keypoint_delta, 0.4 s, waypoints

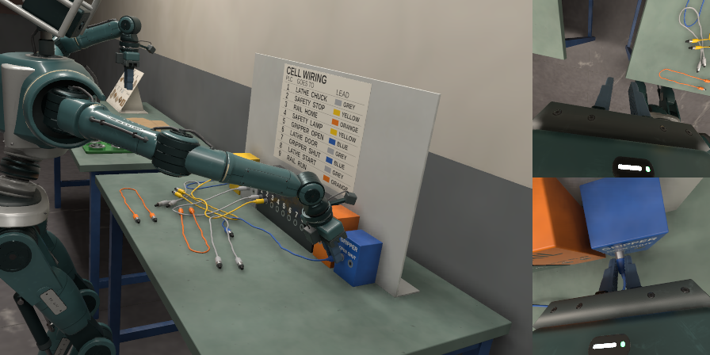R 226 512 1083, 45 86 24, 48 -1 -87, 14. L -467 258 1769, 0 100 0, 47 0 -88, 28. Base. Camera 572, 3 29 96, 99 -11 0

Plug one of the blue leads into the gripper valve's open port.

R499500499505501488492502512 L500500500
